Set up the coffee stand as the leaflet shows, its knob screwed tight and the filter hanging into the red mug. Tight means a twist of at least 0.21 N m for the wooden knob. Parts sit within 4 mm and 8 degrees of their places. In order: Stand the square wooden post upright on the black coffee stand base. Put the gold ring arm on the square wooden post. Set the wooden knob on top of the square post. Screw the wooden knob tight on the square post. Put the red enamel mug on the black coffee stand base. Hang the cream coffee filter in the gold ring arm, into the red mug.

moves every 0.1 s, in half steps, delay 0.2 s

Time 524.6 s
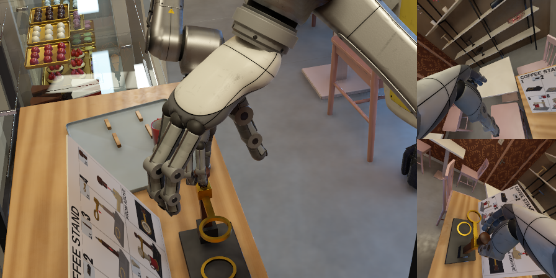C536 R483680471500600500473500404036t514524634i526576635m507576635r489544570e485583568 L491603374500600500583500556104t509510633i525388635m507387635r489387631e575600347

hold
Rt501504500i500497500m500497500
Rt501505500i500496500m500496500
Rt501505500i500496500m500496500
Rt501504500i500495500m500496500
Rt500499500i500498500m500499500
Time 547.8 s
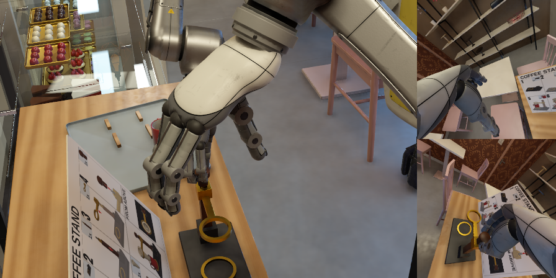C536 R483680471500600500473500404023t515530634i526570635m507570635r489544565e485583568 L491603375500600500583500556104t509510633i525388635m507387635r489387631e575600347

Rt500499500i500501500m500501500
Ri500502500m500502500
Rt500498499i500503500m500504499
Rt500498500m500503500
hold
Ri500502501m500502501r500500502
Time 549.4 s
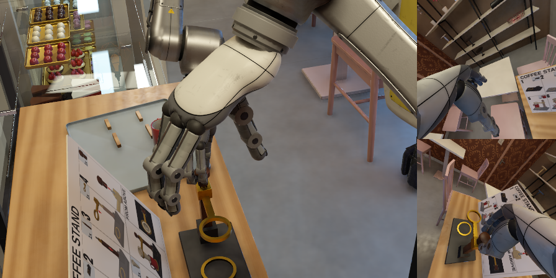C536 R483680471500600500473500404026t515529634i526570635m507571635r489544571e485583568 L491603375500600500583500556104t509510633i525388635m507387635r489387631e575600347

Rt501515496i499494498m500495498r500500497
Rt502523493i499490497m499490496
Rt502522493r500500497
Rt502522493i499490497m499490496r500500497
Rt501521493r500500497
Rt501521493i498489497r500500497
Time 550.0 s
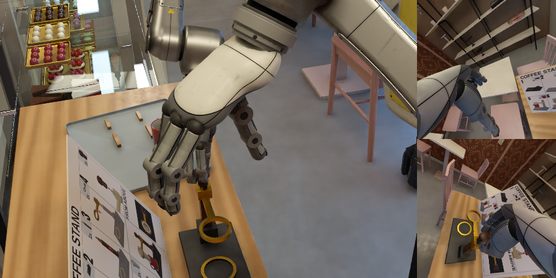C536 R483680471500600500473500404022t516532633i526570635m507570634r489544568e485583568 L491603375500600500583500556104t509510633i525388635m507387635r489387631e575600347

Rt501521493m500491497r500501497
Rt501511497i499495499m500495499r500500499
Rt500501500i501500500m500501500r500500502
Rt500499500i500501500
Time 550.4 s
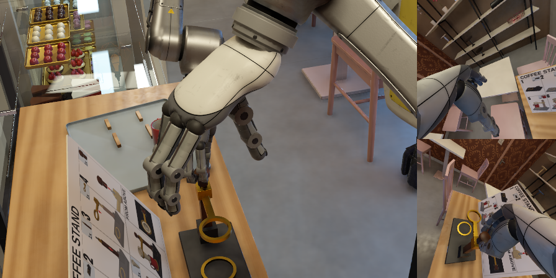C536 R483680471500600500473500404021t516532633i526569635m506570634r489544564e485583568 L491603375500600500583500556104t509510633i525388635m507387635r489387631e575600347

hold
Ri500501500m500501500
Rt500500499i500502500m500502500
Rt500498500i500504500m500504500
Rt500497500i500503500m500503500
Rm500501500
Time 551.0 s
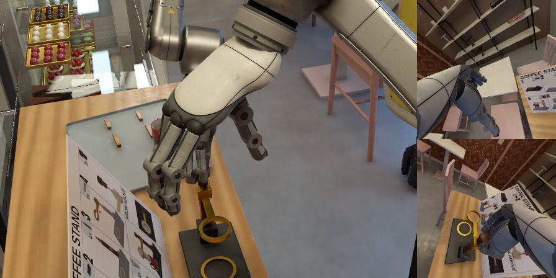C536 R483680471500600500473500404027t515529633i526572635m506572634r489544566e485583568 L491603374500600500583500556104t509510633i525388635m507387635r489387631e575600347

Ri500501500m500501500r500500501
Rt500499500i500502500r500499503
Rt500499500m501502500r500499504
Rt500498501m501501501
Rr500500502
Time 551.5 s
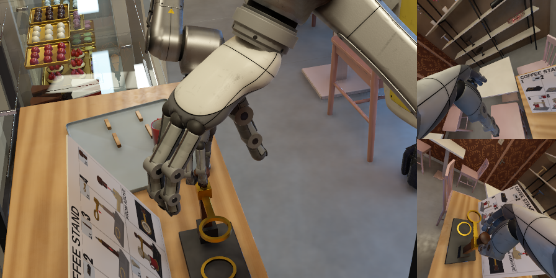C536 R483680471500600500473500404033t515526634i526575635m506575634r489543568e485583568 L491603374500600500583500556104t509510633i525388635m507387635r489387631e575600347

Rt500502501i500498501m500498501
Rt501506500i500496500m500495500
Rt501506500i500496500m500495500
Rt501505500i500494500m500495500
Rt500506498i499497499m500498499
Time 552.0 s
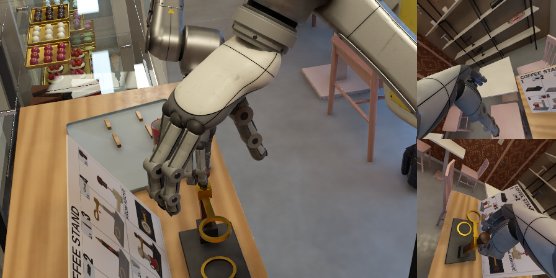C536 R483680471500600500473500404029t515528634i526573635m507573635r489543571e485583568 L491603374500600500583500556104t509510633i525388635m507387635r489387631e575600347

Rt501514495i499494498m500495497r500501497
Rt502522493i498492497m499491496r500500497
Rt501514496i499495499m499494498r500500497
Rt501514496i499494499m500493498r500500497
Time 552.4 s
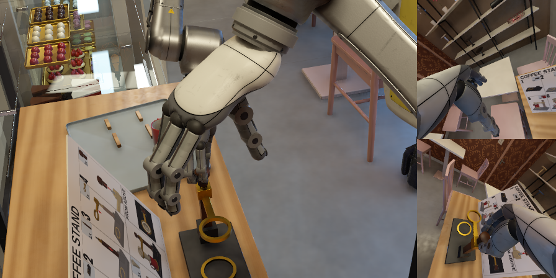C536 R483680471500600500473500404024t515531634i525570635m507571635r489543570e485583568 L491603375500600500583500556104t509510633i525388635m507387635r489387631e575600347

Rt501514496r500500497
Rt500514496r500500497
Rt500515496r500501497
Rt500514496r500501497
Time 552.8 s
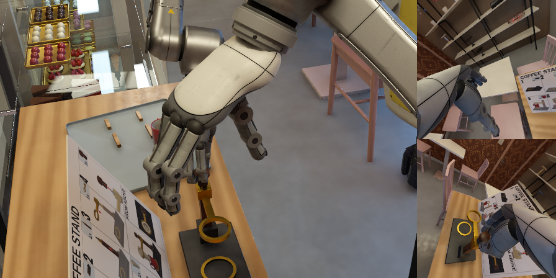C536 R483680471500600500473500404022t516532634i525570635m507570635r489544566e485583568 L491603375500600500583500556104t509510633i525388635m507387635r489387631e575600347

Rt500507498i500497499m500497499r500500499
Rt500500499i499500500m500499500r500499502
Rt500499500i500501500m500501500
Ri500501500
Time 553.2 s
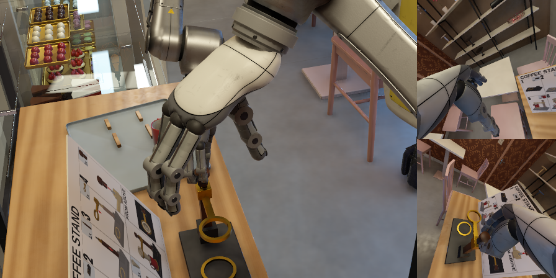C536 R483680471500600500473500404024t515531634i525570635m507571635r489544563e485583568 L491603375500600500583500556104t509510633i525388635m507387635r489387631e575600347

Rt500501500i500501500m500502500
Rt500500499i500502500
Rt499497500i500504500m500504500
Rt499496500i500504500
hold
Ri500502500r500500503
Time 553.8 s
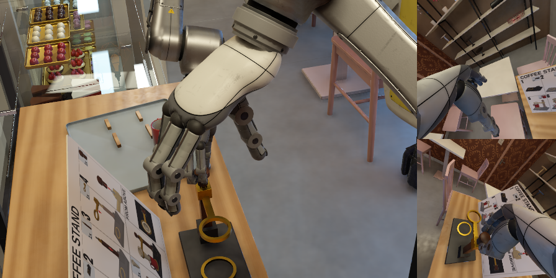C536 R483680471500600500473500404030t515528633i525573635m507574635r489544565e485583568 L491603375500600500583500556104t509510633i525388635m507387635r489387631e575600347

Rm500501500r500500504
Rr500500505
hold
Rr500500502
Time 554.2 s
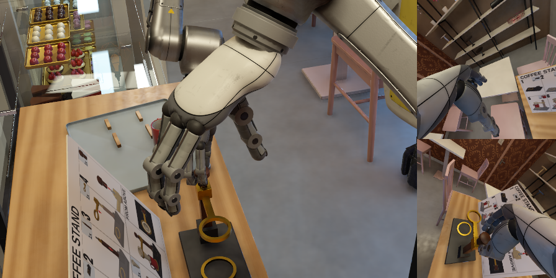C536 R483680471500600500473500404035t514525634i525576635m507576635r489543568e485583568 L491603374500600500583500556104t509510633i525388635m507387635r489387631e575600347

Rt500502500i500498500m500497500r500500501
Rt501504500i500496500m500495500
hold
Ri500496500m500495500
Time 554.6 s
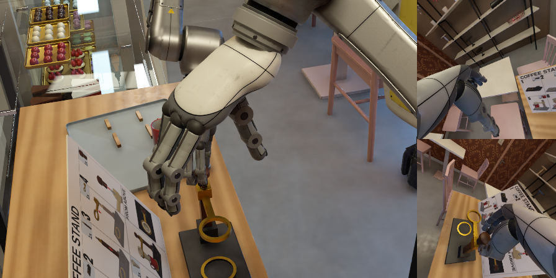C536 R483680471500600500473500404031t515527634i525574635m507574635r489543571e485583568 L491603374500600500583500556104t509510633i525388635m507387635r489387631e575600347

Rt500503500i500496500
hold
Ri500499500
Rt500509498i500498499m499495498r500500498
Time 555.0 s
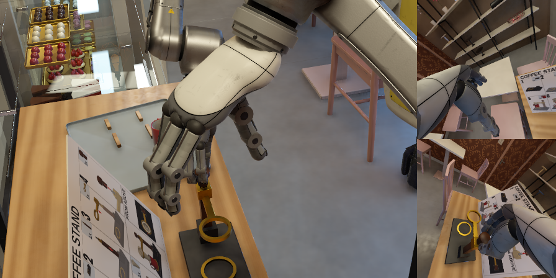C536 R483680471500600500473500404025t515529634i525570635m507571636r489543571e485583568 L491603374500600500583500556104t509510633i525388635m507387635r489387631e575600347

Rt501515496i499494498m499492497r500500497
Rt501516496r500500497
Rt501517495i499492498m500491497r500500497
Rt500508498i500496499m500495498r500500499
Rt500499500i500501500m500501500r500500502
Rr500500502
Rt500499500i500501500m500501500
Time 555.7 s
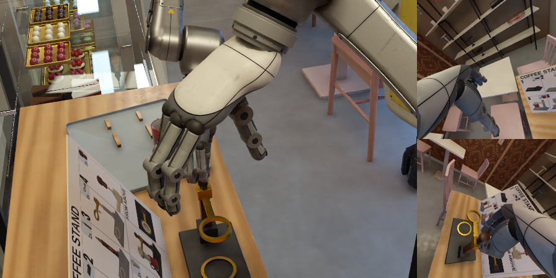C536 R483680471500600500473500404026t515529634i526570635m506571635r489543569e485583568 L491603374500600500583500556104t509510633i525388635m507387635r489387631e575600347

Rt500499500i500501500m500501500
Rt500499500i500502500m500502500
Rt499496500i500504500m500504500
Rt500497500m500503500
Ri500503500m500503500r500500501
Ri500502500m500502500
Rr500500502
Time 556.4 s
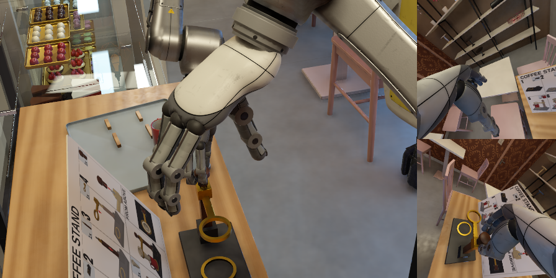C536 R483680471500600500473500404033t515526634i526574635m506575635r489543569e485583568 L491603374500600500583500556104t509510633i525388635m507387635r489387631e575600347

Ri500501500
Rt500499500
hold
Rt500503500i500498500m500497500
Ri500497500m500495500
Rt501504500
Rt500503501i500497501m500495500
Rt500503501i500497501
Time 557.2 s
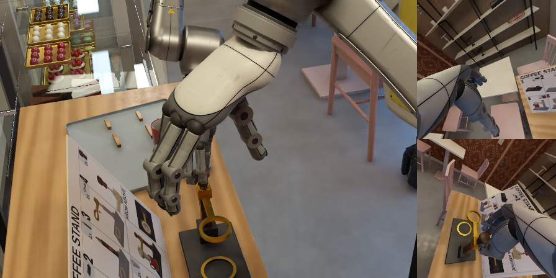C536 R483680471500600500473500404029t515528634i526573635m506572635r489543571e485583568 L491603374500600500583500556104t509510633i525388635m507387635r489387631e575600347

Rt500499500i500496500
Rt500506498i500498499m500497499
Rt501510497i499498499m500496498r500500497
Rt501509498
Rt501511497i499496499m500495498r500500497
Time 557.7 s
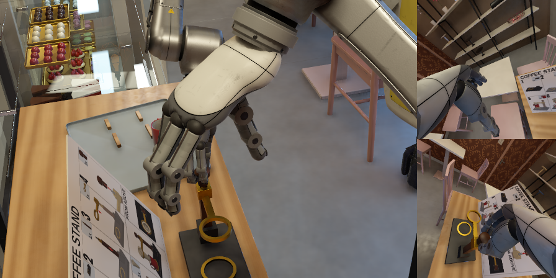C536 R483680471500600500473500404025t515529634i526570635m506570636r489543571e485583568 L491603374500600500583500556104t509510633i525388635m507387635r489387631e575600347

Rt501514496i499495498m500493497r500500497
Rt500507499i500497500m500497499r500500499
Rt500499500i500501500m500500501r500500501
Rm500501500r500500502
Rt500499500i500502500m500501500
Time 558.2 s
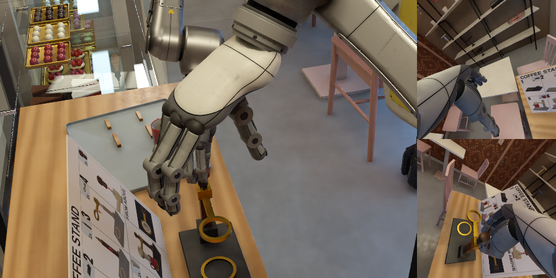C536 R483680471500600500473500404025t515529634i525571635m507571636r489543568e485583568 L491603375500600500583500556104t509510633i525388635m507387635r489387631e575600347

Rt500499500m500501499
Rt500499500i500502500m500502500
Rt499496500i500504500m500504500
Rt500497500
Rm500504500r500500501
Ri500501500m500502500r500500502
Ri500501500r500500502
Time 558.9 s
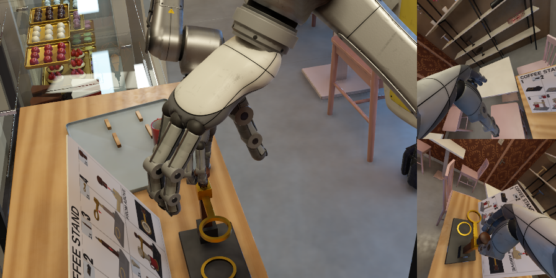C536 R483680471500600500473500404033t515526634i525575635m507574635r489543568e485583568 L491603374500600500583500556104t509510633i525388635m507387635r489387631e575600347

Rr500500502
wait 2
Rt500503500i500497500m500497500
Rt501504500i500496500m500495500
Ri500496500m500495500
Rt501503500i500496500m500495500
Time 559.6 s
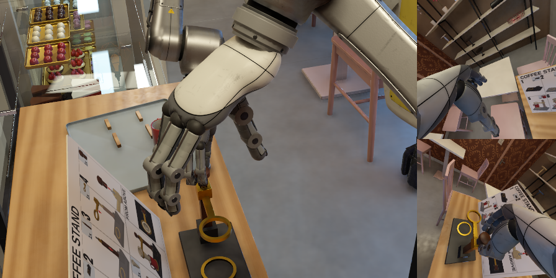C536 R483680471500600500473500404030t515528634i525574635m507574635r489543571e485583568 L491603374500600500583500556104t509510633i525388635m507387635r489387631e575600347

Rt500503500i500496500
Ri500499500
Rt501510498i500497499m500496498r500500497
Rt501516496i499494498m500493497
Rt501515496r500500497
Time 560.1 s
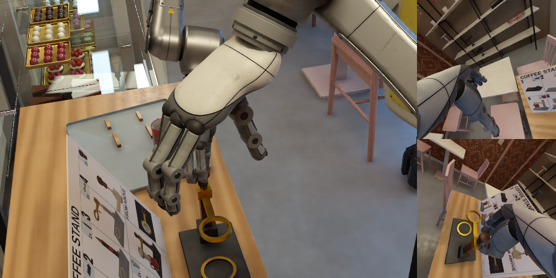C536 R483680471500600500473500404025t515529634i525570635m507570636r489543571e485583568 L491603375500600500583500556104t509510633i525388635m507387635r489387631e575600347

Rt501516495i499493498m500491497r500500497
Rt501516496r500500497
Rt501515496r500500497
Rt501515496r500501497
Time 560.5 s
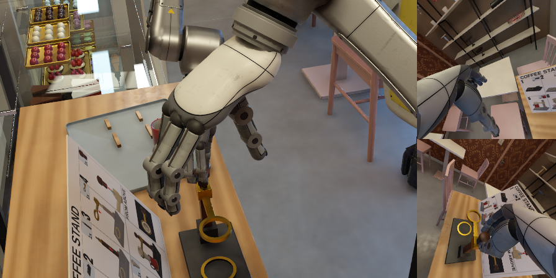C536 R483680471500600500473500404022t515531634i525569635m507570635r489544566e485583568 L491603375500600500583500556104t509510633i525388635m507387635r489387631e575600347

Rt500508498i500497499m500496498r500500499
Rt500501500i500501500m500501500r500500502
Rt500499500
Ri500501500m500501500
Ri500501500m500501500
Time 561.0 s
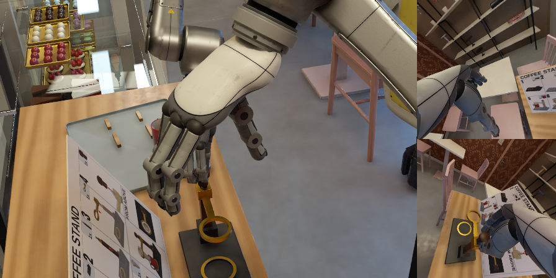C536 R483680471500600500473500404023t515530634i526570635m507570635r489544565e485583568 L491603375500600500583500556104t509510633i525388635m507387635r489387631e575600347

Rt500499500i500502500m500501500
Rt499496500i500504500m500504500
hold
Rm500504500
Ri500502500r500500502
